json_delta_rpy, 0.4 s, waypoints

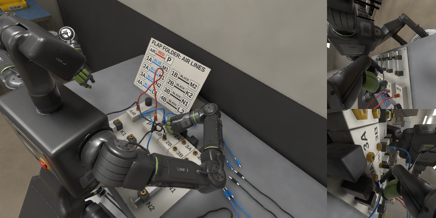R 429 -124 62, 14 76 -64, -98 18 0, 2, tips 19 35 124, 16 58 125, 7 45 63, -10 43 56, -22 42 51. L 292 237 211, 31 -53 -79, 86 50 0, 13, tips 15 -27 124, 15 -67 125, 6 -44 74, -10 -41 66, -21 -39 60. Base. Camera -120 -462 826, 58 40 -71, 61 -79 6

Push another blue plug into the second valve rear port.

{"right": {"position": {"x": -1.2, "y": -2.8, "z": 6.3}, "rotation": {"roll": -0.1, "pitch": 0.0, "yaw": 0.0}, "grip": 0.00, "thumb": {"thumb_x": -0.2, "thumb_y": 12.8, "thumb_z": -4.4}, "index": {"index_x": 2.0, "index_y": -13.5, "index_z": -5.0}, "middle": {"middle_x": 0.0, "middle_y": 0.0, "middle_z": 0.1}, "ring": {"ring_x": -0.2, "ring_y": -0.5, "ring_z": 0.0}, "little": {"little_x": 0.4, "little_y": 0.1, "little_z": 0.1}}, "left": {"position": {"x": 0.3, "y": 0.1, "z": -0.1}, "rotation": {"roll": 0.1, "pitch": 0.0, "yaw": 0.0}, "thumb": {"thumb_x": -0.3, "thumb_y": -0.1, "thumb_z": 0.3}, "index": {"index_x": 0.1, "index_y": 0.1, "index_z": 0.2}, "middle": {"middle_x": -0.1, "middle_y": -0.2, "middle_z": 0.3}, "ring": {"ring_x": 0.0, "ring_y": 0.0, "ring_z": -0.6}, "little": {"little_x": 0.2, "little_y": 0.1, "little_z": 0.0}}}
